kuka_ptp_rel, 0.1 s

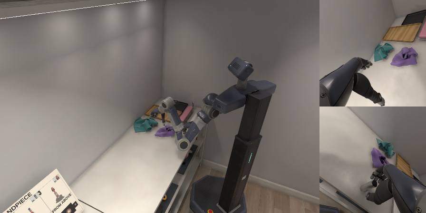R joints -17 45 -81 94 11 -85 68, 290 194 62, 0 0 -100, 82 57 0, 40, tips 15 19 124, 21 74 125, 4 74 125, -12 75 122, -27 77 110. L joints 82 49 -26 111 60 -115 -13, 343 457 271, 0 0 -100, -100 0 0, 96, tips 15 12 123, 21 -106 124, 4 -106 125, -13 -107 122, -28 -104 102. Torso joints 600. Base. Camera -753 1221 1179, 71 -49 -51, -56 -83 2

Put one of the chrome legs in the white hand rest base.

R: PTP_REL {A1 -0.73, A2 0.24, A3 0.40, A4 -0.49, A5 0.14, A6 -0.04, A7 0.14}
R: GRIP(36.7)
R: SET_thumb({thumb_x -0.1, thumb_y 4.4, thumb_z -0.2})
R: SET_index({index_x 0.0, index_y -2.0, index_z 0.8})
R: SET_middle({middle_x 0.0, middle_y -1.2, middle_z -0.1})
R: SET_ring({ring_x 0.0, ring_y -3.8, ring_z 0.0})
R: SET_little({little_x -0.1, little_y -3.8, little_z 0.0})
